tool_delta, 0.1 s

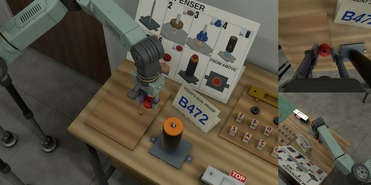R -4 909 568, 0 100 0, 77 0 -64, 38. Camera 1005, -3 83 55, 100 4 0

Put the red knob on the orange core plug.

R499501489500500481492
